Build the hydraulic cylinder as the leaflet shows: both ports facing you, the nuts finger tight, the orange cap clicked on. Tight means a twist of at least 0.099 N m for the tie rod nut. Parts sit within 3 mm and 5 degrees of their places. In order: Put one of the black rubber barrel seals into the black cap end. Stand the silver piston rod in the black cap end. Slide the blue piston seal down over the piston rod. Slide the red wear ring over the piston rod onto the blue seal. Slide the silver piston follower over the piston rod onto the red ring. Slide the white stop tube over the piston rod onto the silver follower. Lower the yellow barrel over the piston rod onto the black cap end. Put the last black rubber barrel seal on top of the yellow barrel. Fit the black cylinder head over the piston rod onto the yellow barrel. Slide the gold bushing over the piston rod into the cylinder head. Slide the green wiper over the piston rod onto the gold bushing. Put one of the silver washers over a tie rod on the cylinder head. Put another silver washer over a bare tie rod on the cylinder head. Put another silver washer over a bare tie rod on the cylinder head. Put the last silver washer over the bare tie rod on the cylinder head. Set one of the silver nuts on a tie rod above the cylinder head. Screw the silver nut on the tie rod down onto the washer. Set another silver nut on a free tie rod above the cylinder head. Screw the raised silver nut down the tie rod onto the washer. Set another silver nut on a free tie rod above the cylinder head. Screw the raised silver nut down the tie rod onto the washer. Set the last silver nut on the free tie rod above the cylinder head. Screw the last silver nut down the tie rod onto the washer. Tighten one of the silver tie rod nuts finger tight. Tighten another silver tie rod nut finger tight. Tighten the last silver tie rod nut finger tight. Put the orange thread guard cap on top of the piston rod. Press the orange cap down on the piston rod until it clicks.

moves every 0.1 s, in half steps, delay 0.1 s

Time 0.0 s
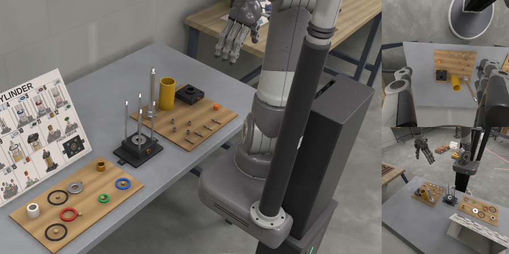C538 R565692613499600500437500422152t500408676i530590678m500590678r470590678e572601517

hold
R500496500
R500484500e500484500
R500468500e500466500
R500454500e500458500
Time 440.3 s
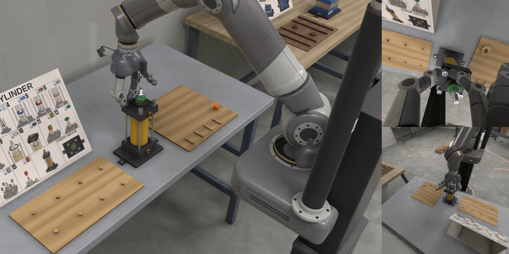C538 R472721565501600499536500593013t500479676i530623659m500516678r470620661e530599503

R497500500500394500500i500501499m500503500r500504496
R498500499500396500500
R500498500500396500500t500505500i500501498m500496500r500503497
R502498501500396500500
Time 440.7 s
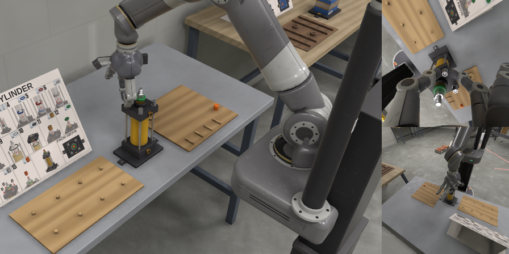C538 R472720565501600500456500590018t500478676i530622659m500519678r470620661e534597510

R500500500500444500500t500505500
R500500500500532500500t500499500m500496500
R502500501500588500500t500503499m500497499
R502502501500604500500t500508497i500502498m500489496r500501499
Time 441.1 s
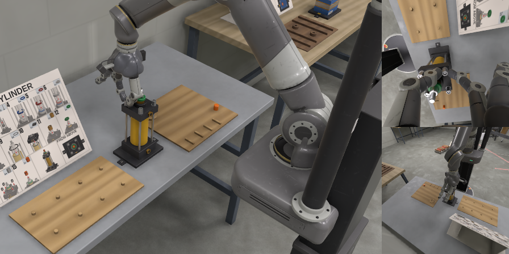C538 R472720565501600501445500584011t500480676i530619662m500515678r470620661e536596512

R502502501500606500500t500514495i500498501m500482492r500497502
R500500500500606500500t500515494i500495504m500481491r500494505
R501500498500604500500t500507497i500500501m500491496r500499500e478510464
R503500500500604500500t500499500i500505496m500501500r500506495
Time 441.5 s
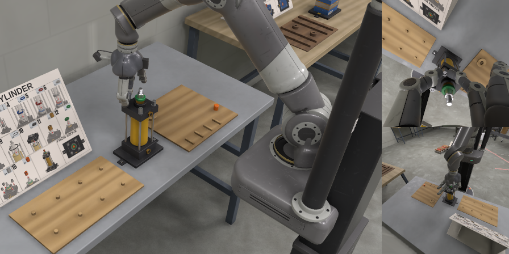C538 R472720565501600499525500597007t500482676i530613667m500513677r470614666e532598507

R500500500500556500500t500497500i500506495m500502500
R500500500500468500500t500496500i500501499m500503500
R500500500500410500500t500496500i500499501m500503500
R499498502500396500500t500498500
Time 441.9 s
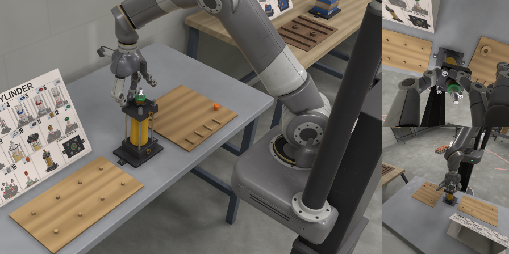C538 R472721565501600499536500593014t500479676i530617663m500516678r470617664e530599503

R497498500500394500500i500504497m500503500r500505496
R498500499500394500500i500506495r500506495
R500500500500396500500t500505500i500507494m500496500r500507494
R500500500500396500500m500496500
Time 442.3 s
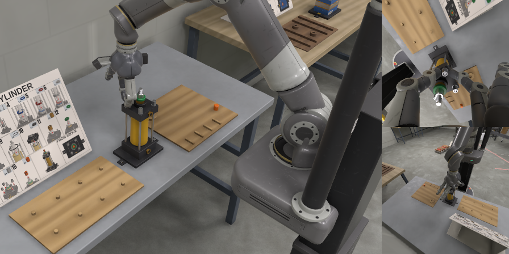C538 R472720565501600501456500590018t500478676i530621660m500519678r470621660e534597510

R500498500500444500500t500505500
R502498501500532500500t500500499m500496500
R502500501500590500500t500500499m500496500
R500500500499604502500t500501500m500501500
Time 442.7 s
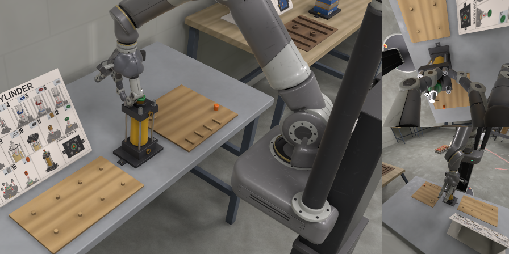C538 R472720565501600501445500584011t500480676i530624657m500515678r470624657e536596512

R500500500499604502500t500507498i500499501m500493497r500499501
R503502500500606500500t500512496i500495504m500485493r500495504e476510466
R501502498500606500500t500506498i500498502m500492497r500498502
R500500500500604500500t500498500i500502498m500501501r500502498
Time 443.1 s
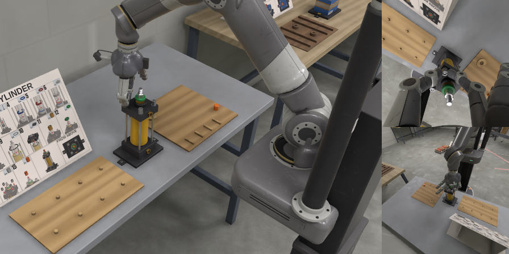C538 R472720565501600500525500597008t500482676i530621660m500514677r470621660e532598506

R502500501500580500500t500496500m500503501
R500500500500536500500t500495500m500504500
Rm500504500
Rt500499500
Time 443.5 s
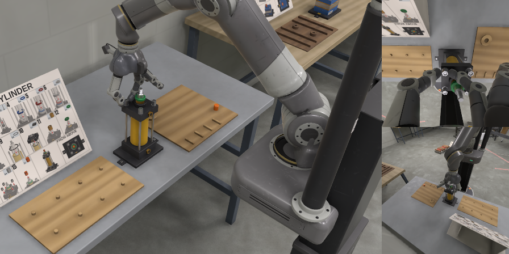C538 R472720565500600499566501575016t500478676i530622660m500517678r470622660e529599501

Rm500503500
R500500500500474500500m500502500
R500500500500432500500
R499500502500404500500i500503497r500503497
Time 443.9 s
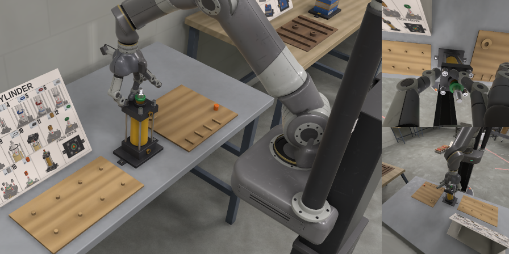C538 R472721565501600499553500585019t500477676i530622660m500520678r470622660e529599502

R499498502500396500500i500504497r500504497
R500498500500396500500i500504496
R498500499500396500500i500502498r500502498
R498500499500394500500t500505500i500501499m500495500r500501499
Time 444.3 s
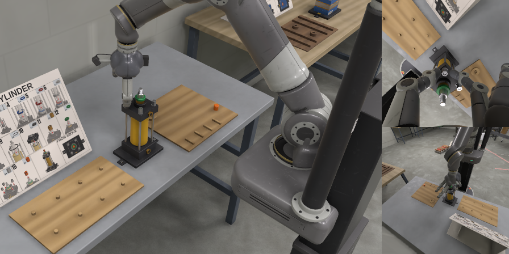C538 R472720565501600500475500597020t500477676i530624657m500520678r470624657e533597509

R500500500500396500500
R500500500500446500500t500505500m500495500
R502500501500532500500t500499500m500495500
R502500501500588500500t500499500m500495500
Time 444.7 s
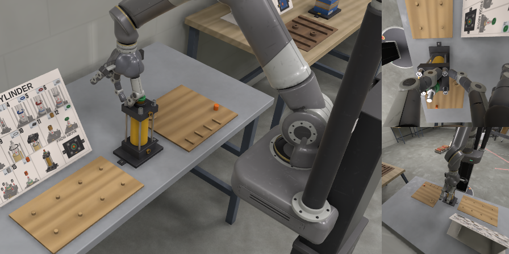C538 R472720564501600501431500572011t500481676i530625657m500516678r470625657e537596514

R500500500500604500500m500494500
R500500500500606500500t500505499i500499501m500495498r500499501e478508467
R503500500500606500500t500511496i500494505m500488494r500494505
R501500498500606500500t500505498i500497503m500494497r500497503
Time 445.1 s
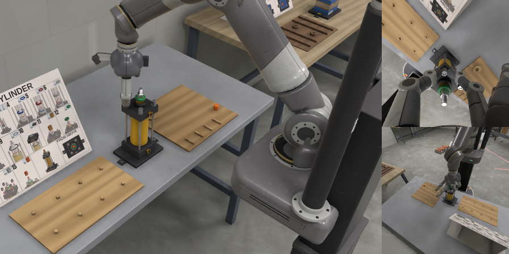C538 R472720565501600500504500600010t500480676i530624657m500513679r470624657e533597508

R501500498500604500500t500498500i500502499m500500501r500502499
R501500498500554500500t500496501m500502501
R500500500500468500500t500496500m500503500
R499500502500410500500t500495500m500504499
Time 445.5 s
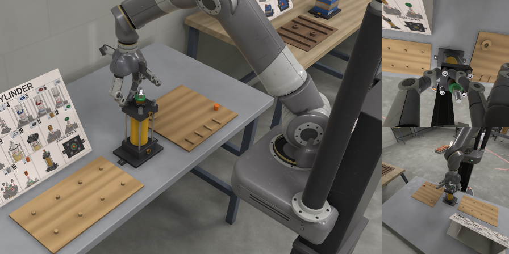C538 R472720565501600499553500585013t500479676i530624658m500515679r470624658e529599502

R499498502500394500500m500504500
R500498500500394500500t500501500m500505500
R498500499500396500500t500502500m500503500
R497500500500396500500t500505500m500493499
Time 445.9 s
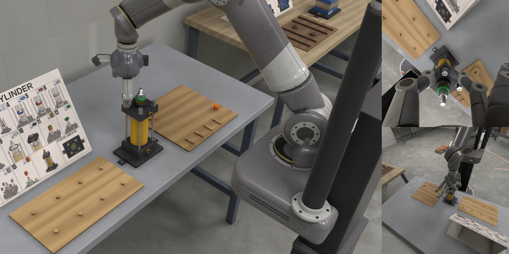C538 R472720565501600500475500597021t500476676i530624658m500520679r470624658e533597509

R500500500500396500500t500505500m500493499
R500500500500446500500t500505500
R502500501500532500500t500505500m500495500
R502500501500588500500t500503498m500495498
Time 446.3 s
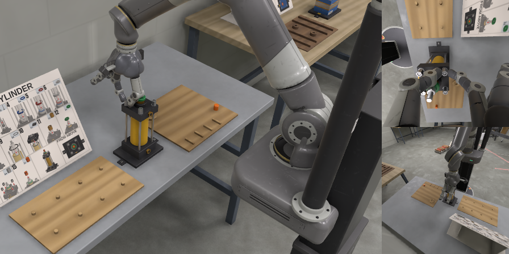C538 R472720565501600501431500572011t500480676i530624658m500515678r470624658e537596514

R500500500499604502500t500508496i500498502m500488494r500498502e478508470
R500500500499606502500t500513494i500494505m500480490r500494505
R501498498500606500500t500514494i500490508m500480490r500490508
R501498498500604500500t500507498i500497502m500490496r500497502
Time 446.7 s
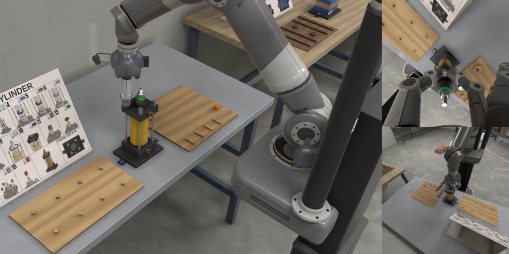C538 R472721565501600500504500600007t500482675i530620661m500512677r470620662e533597508

R501498498500604500500t500499500i500505496m500500501r500505496
R500498500500556500500t500498500i500506495m500502500
R500498500500468500500t500497500i500504497m500503500
R500500500500412500500t500496500i500501499m500502499
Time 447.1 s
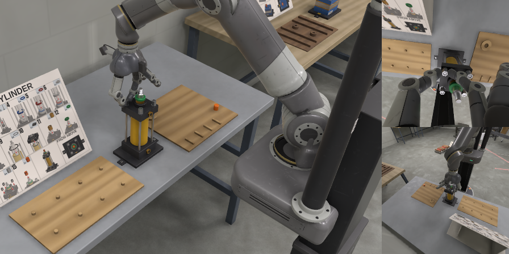C538 R472720565501600499553500585012t500480676i530621660m500515678r470622659e529599502

R499500502500396500500t500497500
R499500502500394500500t500499500i500503497m500503500r500501499
R498500499500394500500m500503500
R500498500500396500500t500505500i500504496m500496500r500502498
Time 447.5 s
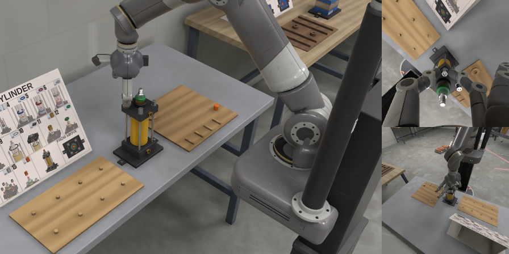C538 R472720565501600500475500597017t500477676i530621660m500518678r470623659e533597509

R500498500500396500500i500504496m500496500
R498500499500444500500t500505500
R500500500500532500500t500499500m500496500
R502500501500590500500t500499500m500496500
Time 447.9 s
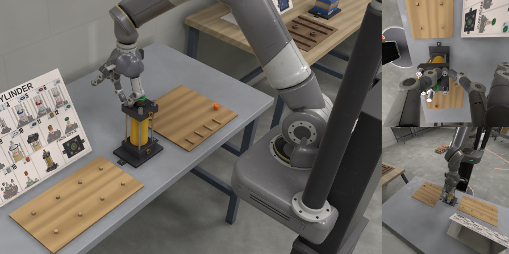C538 R472720564501600501430500572011t500481676i530620661m500515678r470622659e537596514

R500500500500606500500t500502500m500499500
R503500500500606500500t500508497i500503497m500493496r500500499
R503502500500604500500t500514495i500499501m500484493r500497503e478510467
R503502500500606500500t500506498m500492497r500499501
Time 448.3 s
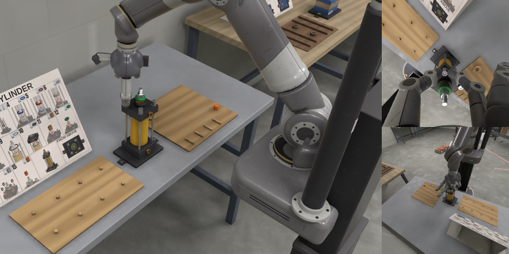C538 R472720565501600500504500600010t500481676i530619662m500514678r470620661e533597508

R500500500500606500500t500498501i500502499m500501501r500503497
R500500500500578500500t500496501m500503501
R500500500500536500500t500495500m500504500
Rt500495500m500504500
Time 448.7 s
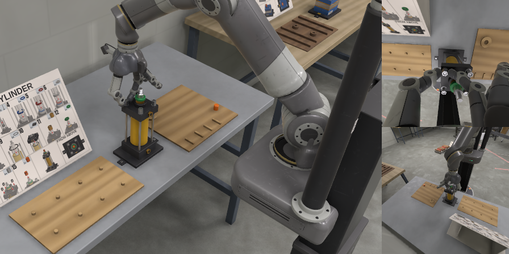C538 R472720565501600499565500576013t500479676i530619662m500516678r470619662e529599502

Rt500497500
Rt500499500i500503497m500503500r500505496
Rt500501500i500504496
Ri500505496r500505496
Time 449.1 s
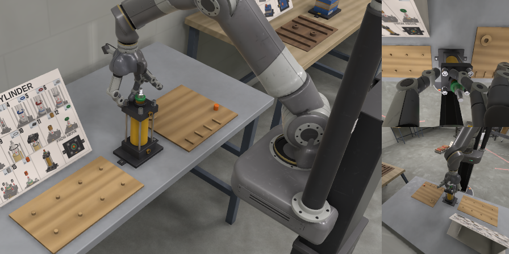C538 R472720565501600499566500575020t500476676i530619662m500520678r470620662e529600502

Rr500504496
hold
Rt500501500i500504496
hold
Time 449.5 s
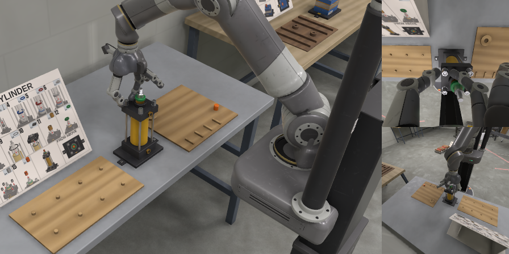C538 R472720565501600499566500575020t500477676i530622660m500521678r470624657e529600502

Ri500504496
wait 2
R502500501500460500500
R500500500500420500500
R500500500500408500500
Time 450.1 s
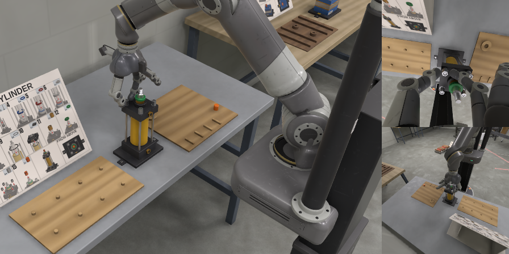C538 R472721565501600499548500588020t500477676i530622660m500521678r470624657e529599503

R500500500500408500500
R500500500500408500500
R497498500500408500500
R498498499500408500500
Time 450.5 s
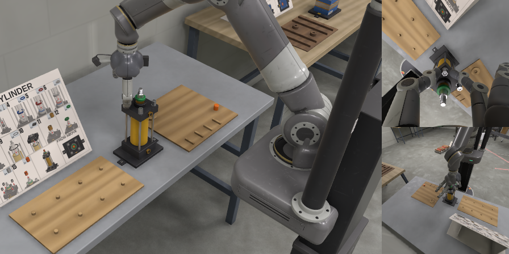C538 R472721565501600500477500597020t500477676i530622660m500521678r470625657e534597509

R498500499500416500500
R500500500500450500500
R502500501498484499500
hold
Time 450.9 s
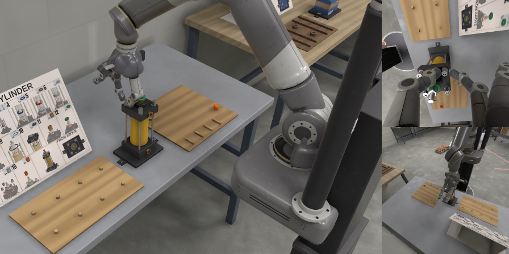C538 R472720565501600501433500574020t500477676i530622660m500521678r470625657e536596513

R500500500t500505500i500503497m500495500
Rt500506500
Rt500506500m500495500
Rt500501500m500494500
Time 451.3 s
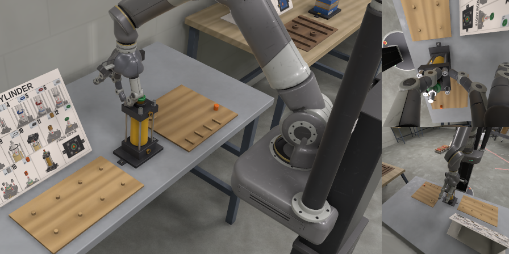C538 R472720564501600500433501574012t500481676i530621660m500517678r470625657e536596513

Rt500500499m500495500
Rt500504498m500496498
Rt500511496i500501499m500489495r500495504
Rt500516494i500497502m500482491r500493506
Rt500517493i500494505m500479490r500492506
